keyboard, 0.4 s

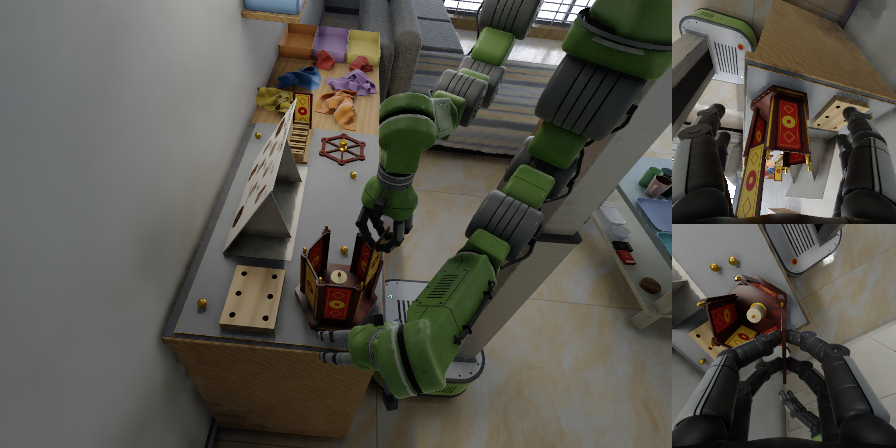R 132 534 456, 2 100 -2, 84 -3 -53, 0, tips 18 -6 145, 18 7 146, -18 6 146, -18 -6 145. L 101 639 297, -10 87 49, -98 0 -20, 126, tips 18 74 147, 18 -74 147, -18 -74 147, -18 74 147. Base. Camera 1645, 6 74 67, 100 -8 0

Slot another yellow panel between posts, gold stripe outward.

R> a1 f10
